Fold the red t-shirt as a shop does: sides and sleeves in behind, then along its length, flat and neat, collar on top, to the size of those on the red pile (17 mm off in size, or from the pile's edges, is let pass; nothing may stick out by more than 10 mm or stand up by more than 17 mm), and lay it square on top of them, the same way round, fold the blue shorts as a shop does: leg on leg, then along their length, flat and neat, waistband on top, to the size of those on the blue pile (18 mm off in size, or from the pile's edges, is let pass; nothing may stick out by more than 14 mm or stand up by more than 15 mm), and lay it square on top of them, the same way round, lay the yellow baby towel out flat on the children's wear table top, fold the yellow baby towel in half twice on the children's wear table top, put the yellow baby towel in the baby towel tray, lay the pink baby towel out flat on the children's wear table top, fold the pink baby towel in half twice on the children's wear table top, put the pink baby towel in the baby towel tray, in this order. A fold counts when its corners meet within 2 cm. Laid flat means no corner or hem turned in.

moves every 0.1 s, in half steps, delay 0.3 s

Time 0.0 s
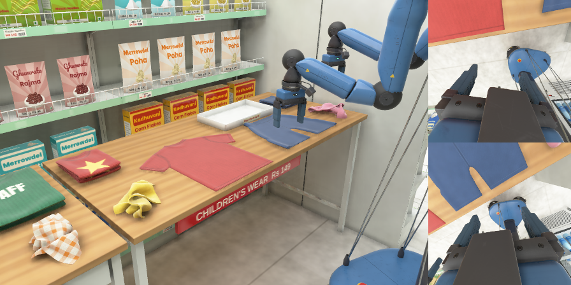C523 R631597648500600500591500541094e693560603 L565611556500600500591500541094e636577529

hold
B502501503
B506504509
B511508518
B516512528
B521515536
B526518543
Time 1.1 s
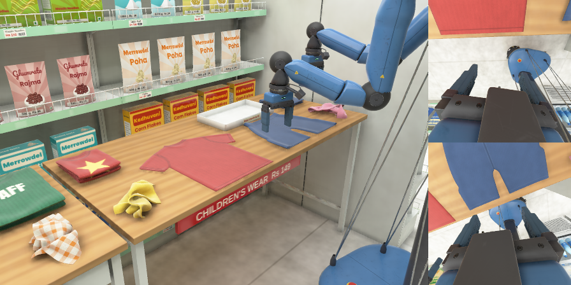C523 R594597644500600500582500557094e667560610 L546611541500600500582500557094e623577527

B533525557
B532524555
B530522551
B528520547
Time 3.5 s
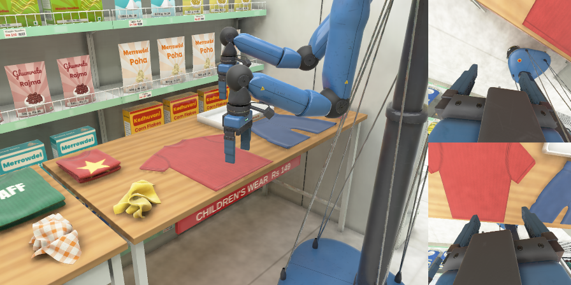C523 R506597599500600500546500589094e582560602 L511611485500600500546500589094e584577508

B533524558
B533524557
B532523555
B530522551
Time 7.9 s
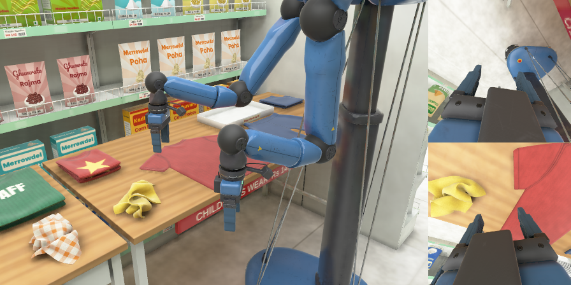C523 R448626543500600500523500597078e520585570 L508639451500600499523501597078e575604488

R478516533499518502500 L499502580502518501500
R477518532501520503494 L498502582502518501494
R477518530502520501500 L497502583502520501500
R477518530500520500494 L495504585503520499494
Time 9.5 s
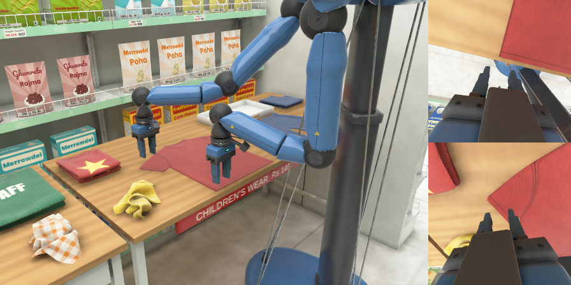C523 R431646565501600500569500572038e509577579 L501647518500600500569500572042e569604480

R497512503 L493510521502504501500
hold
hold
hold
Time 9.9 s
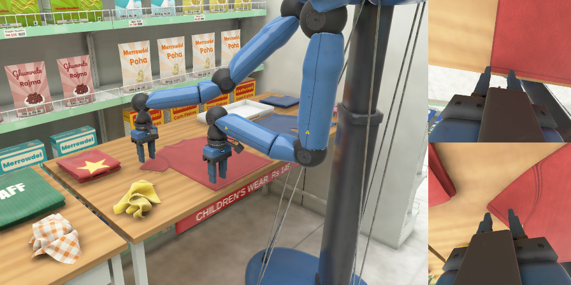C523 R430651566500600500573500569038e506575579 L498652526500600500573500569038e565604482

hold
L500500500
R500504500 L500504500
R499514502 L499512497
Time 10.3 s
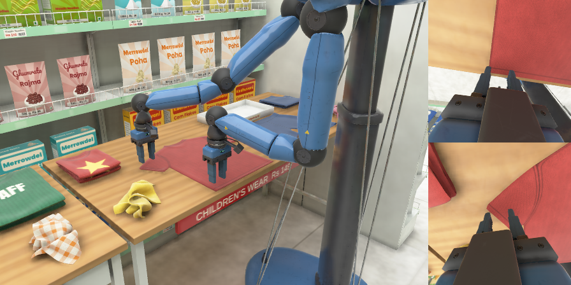C523 R430651566500600500572500569038e506575579 L498651526500600500573500569038e565604482

R499518502 L499518497
R499518502 L501518498
R499516502 L501516496
R499516502 L501514498
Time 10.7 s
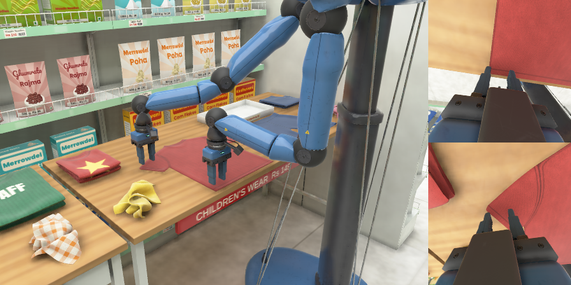C523 R429654567500600500572500569038e505574579 L498654525500600500573500569038e565604482

R500514500 L501512498
R500510500 L501510498
R498506499 L500506500
R500504500 L500504500
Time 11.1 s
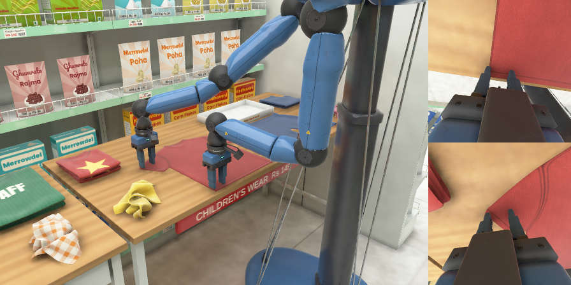C523 R429658567500600500572500569038e504572579 L498658525500600500573500569038e565604482

hold
hold
hold
R500502500 L500502500
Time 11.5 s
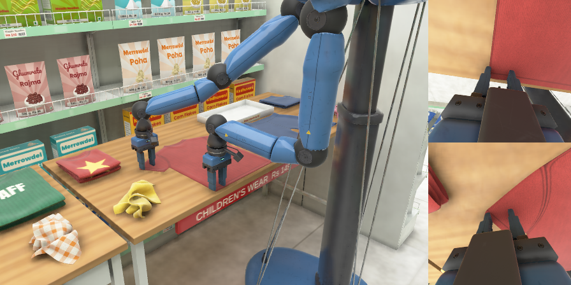C523 R429659567500600500572500569038e503571578 L498658525500600500573500569038e566604482

R500504500 L500504500
R500504500 L500504500
L500504500
R500506500
hold
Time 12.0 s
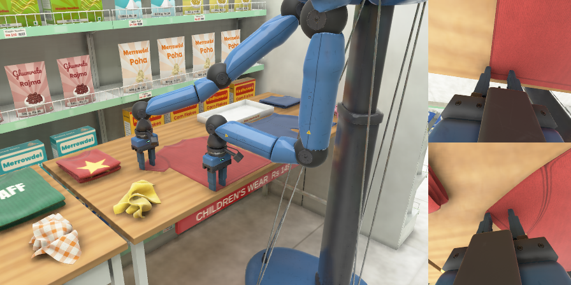C523 R429659567500600500572500569038e502570578 L498659525500600500573500569038e566604482

hold
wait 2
R500504500500500500495 L500504500500500500494
hold
hold
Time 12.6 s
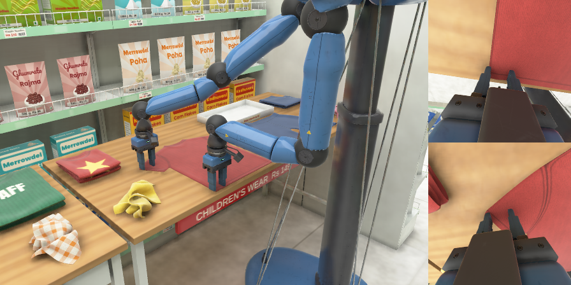C523 R429659567500600500572500569037e502570578 L498659525500600500573500569038e566604482

hold
hold
hold
hold
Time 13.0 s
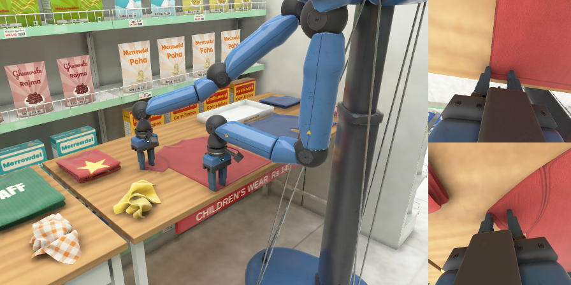C523 R429659567500600500572500569033e502570578 L498659525500600500573500569038e566604482

hold
R502504501500500500496 L498504499500500500496
R501504503 L500504500
R503504503501500498490 L502504501498500499496
R505504504501500498490
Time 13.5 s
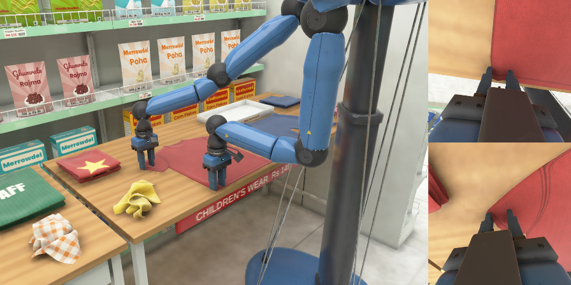C523 R429659567499600500572501569033e502571578 L498659525500600500573500569028e566604482

R505504504500500500497 L502504501500500500495
R505504504 L503504503
R505504504500500500496 L505504504500500500496
R505504504
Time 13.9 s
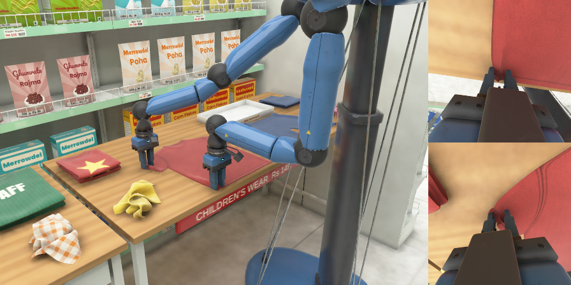C523 R429659567500600500572500569020e503572579 L499659525500600500573500569020e565604482

R505504504501500498496 L503504503500500500496
R505504504 L505504504
R505506504500500500497 L505504504500500500497
R505504504
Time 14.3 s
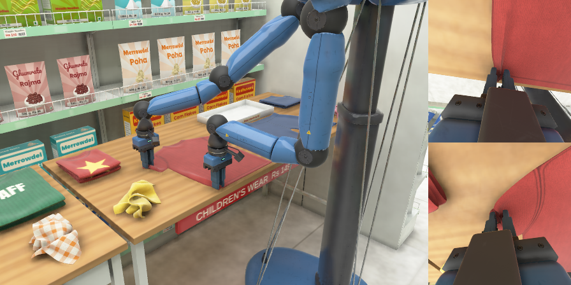C523 R430659568500600500572500569012e505573579 L499659526500600500573500569012e566604481

R507504504501500498497 L504504501500500500497
R505506504 L505504504
R505506504
R505504504 L503504503
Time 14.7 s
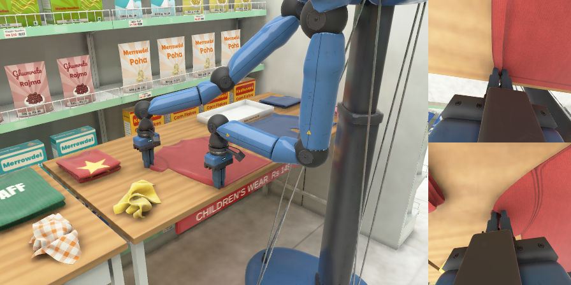C523 R431659569500600500572500569005e506575580 L500659526500600500573500569005e566604481

R505504504 L505504504
R505506504 L505504504500500500490
R506506506 L505506504
hold
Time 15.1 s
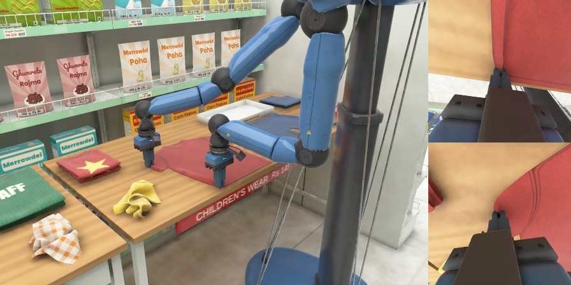C523 R431659569500600500572500569005e506575580 L501659527500600500573500569005e566604481

hold
hold
R505496504 L502502501
R507484504 L502498501
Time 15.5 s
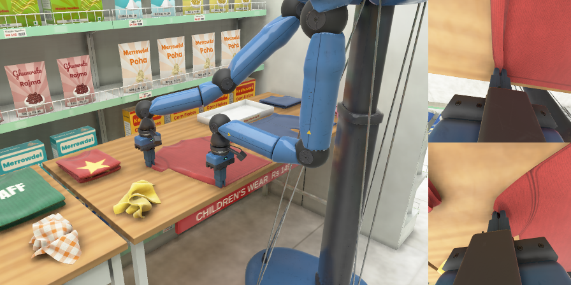C523 R432659570500600500572500569005e507576580 L501659527500600500573500569004e566604481

R506476506 L504496501
R508472507 L503492503
R510468508497502503500 L505490504497500501500
R511466510494502506500 L505490504495500503500
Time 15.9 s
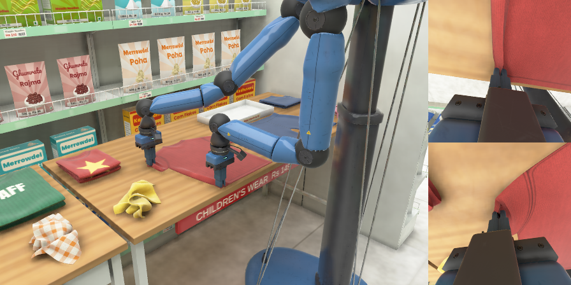C523 R433656571500600500572500569005e510579581 L501658528500600500573500569004e566604481

R516468516491500508500 L505490504495500503500
R519468519490500509500 L507488504495500503500
R522466522490500511500 L508488507494500504500
R526464523490500511500 L508490507494500504500
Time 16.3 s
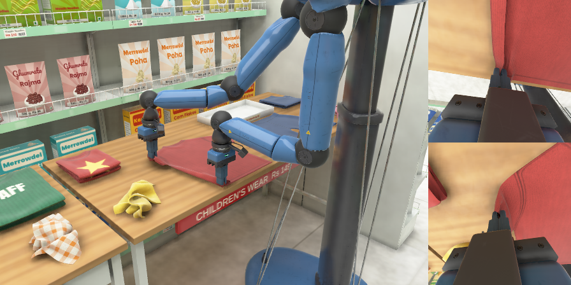C523 R435648573496600496573506568005e517586584 L502656528499600498573503569004e566604481

R530466525490500511500 L510490508495500503500
R532470530490500511500 L509490510494500504500
R535472533488500511500 L511490512494500504500
R537476536488498511500 L511490512494500504500
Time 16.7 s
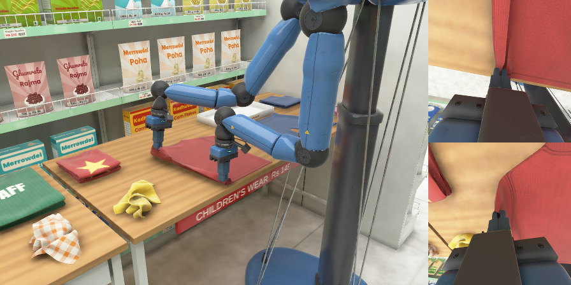C523 R442640579485598487571520567005e528593588 L504653530496600493572508569004e566604481

R538480536488500511500 L511492510494500504500
R542484537487500513500 L515494513494500504500
R544488540487500513500 L515494513492498504500
R544494540487500513500 L515496513492500504500
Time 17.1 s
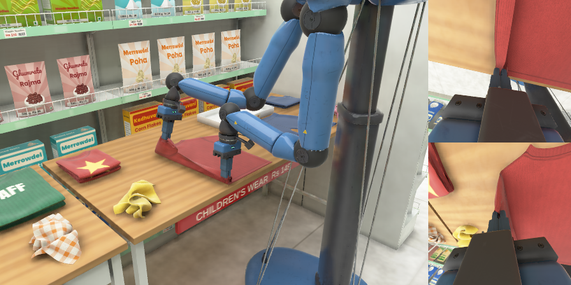C523 R449635586478595479569530565005e540598592 L507652533492599489572513568004e566604481

R541502541487500513500 L513498513494500504500
R541508541489500513500 L513500513494500504500
R540512539490500511500 L513502513494500504500
R538516536488500511500 L511502510494500504500
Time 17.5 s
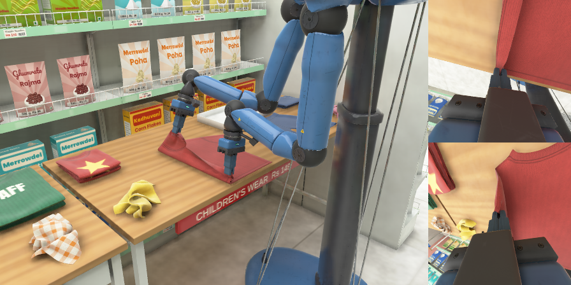C523 R459634595468590470565544562004e552602595 L510651536489598484571519568004e565604482

R535522533487500513500 L512504508494500504500
R534526530490500511500 L510506508494500504500
R531528527490500511500 L508506507494500504500
R526530523490500511500 L508506507495500503500
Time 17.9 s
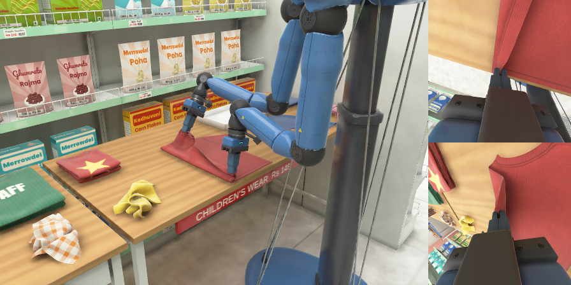C523 R469638604459582461560557557004e563604594 L513652538485597479570525567004e564604483

R520530522490500509500 L508508507495498503500
R517530518490502509500 L506508506494498504500
R516532516492502510500 L504508506494500504500
R515532513493500508500 L505508504
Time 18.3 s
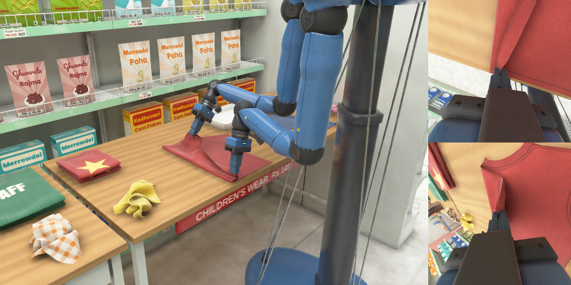C523 R474644609453576455555565553004e568604592 L514653540483596476569529566004e563604485

R511528510 L503508503497500501500
R508526507499500502500 L504508501
R507524504 L501506503
R505520504 L502504501
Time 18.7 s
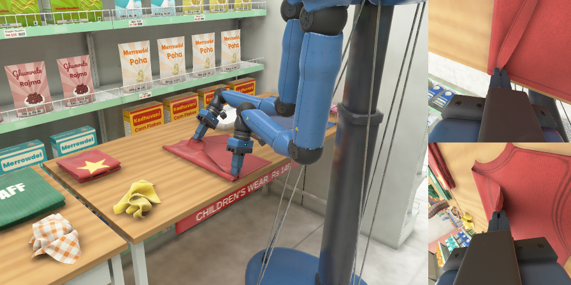C523 R477651612449571451552570549004e570604592 L515655541481594473569532565004e563604486

R501512503 L502502501
hold
hold
hold
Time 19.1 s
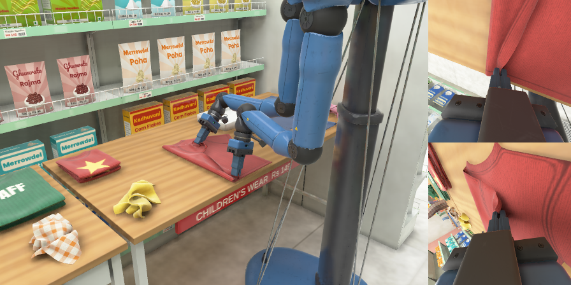C523 R478655613448571452551571549004e570604592 L516656541481594473569532565004e563604486

R501488498 L497496497
R501480498 L495494496
R499476497 L496492494
R495476496 L494490494
R494478494 L494492494
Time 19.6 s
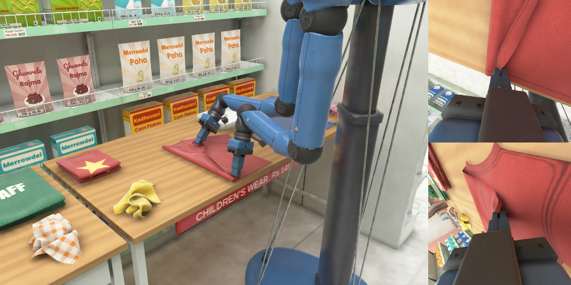C523 R478653613449571452551571549004e570604591 L515655541481594473569532565004e563604486

R490480492 L494494494
R487488489 L494496494497500501500
R485494487 L496498494
R482502484 L497500495497500503500
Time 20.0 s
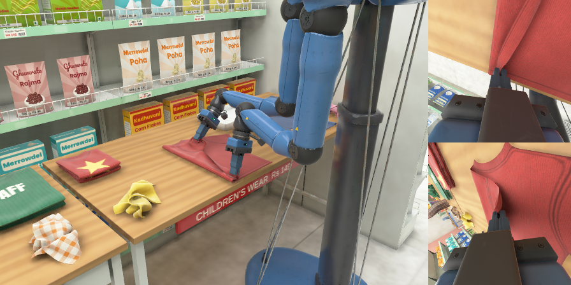C523 R477649611449571452551570549004e570604591 L514654540481594473569532565004e563604485

R482508485 L497500495496500505500
R489512490 L497502497496500505500
R497514497 L497506497494500504500
R500518500 L496506499494500504500
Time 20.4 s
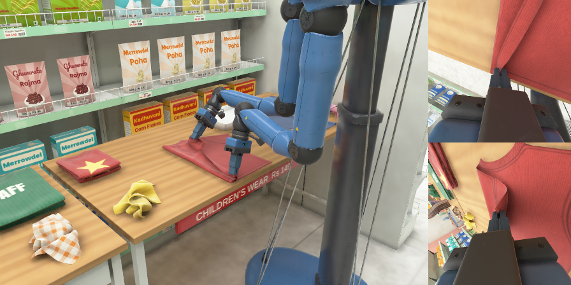C523 R473648608449571452551570549004e569604592 L513653538480594471568535564004e563604485

R501520503 L498506499497500503500
R501520503 L500506500499500504500
R502518501 L501506498499500504500
R502512501
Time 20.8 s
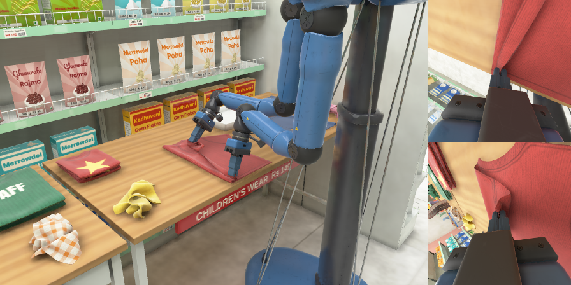C523 R472652608449571452551571549004e569604592 L512655538477592468567539563004e563604486

hold
L500500500
hold
hold
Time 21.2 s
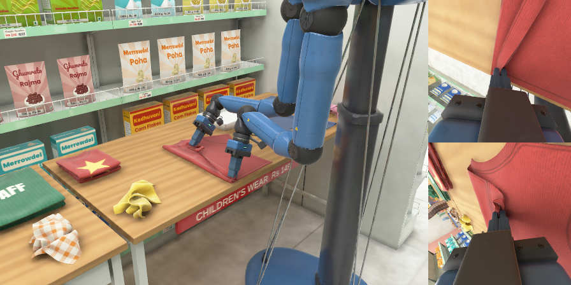C523 R472655608448571452551571549004e568604592 L512656538475591467566541563004e563604486

R499486497503500497500 L498496499501500498500
R496470494506500494500 L497494497
R492462491508500490500 L497492495503500497500
R491458490510500489500 L496490494506500496500
R487456489513500487500 L494490494506500496500
